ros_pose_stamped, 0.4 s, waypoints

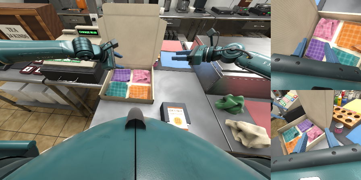R 551 -221 229, 55 75 -37, 81 -59 1, 50. L 539 81 197, 57 -51 -65, -80 -14 -59, 50. Base. Head 0 52. Camera 104 0 498, 62 0 -79, 0 -100 0
right_pose: {position: {x: 0.5508, y: -0.2208, z: 0.2286}, orientation: {x: -0.737, y: -0.378, z: -0.502, w: 0.249}}
right_gripper: {position: 0.0500}
left_pose: {position: {x: 0.5394, y: 0.0809, z: 0.1970}, orientation: {x: -0.629, y: 0.654, z: -0.419, w: 0.032}}
left_gripper: {position: 0.0502}
base: {forward: 0.0000, left: 0.0000, turn_left: 0.000}
head: {pan: 0.001, tilt: 0.908}

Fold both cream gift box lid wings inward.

right_pose: {position: {x: 0.5773, y: -0.2071, z: 0.2204}, orientation: {x: -0.711, y: -0.337, z: -0.562, w: 0.256}}
left_pose: {position: {x: 0.5521, y: 0.1496, z: 0.2532}, orientation: {x: -0.647, y: 0.551, z: -0.517, w: -0.109}}
base: {forward: -0.0002, left: 0.0000, turn_left: 0.000}
head: {pan: -0.002, tilt: 0.906}
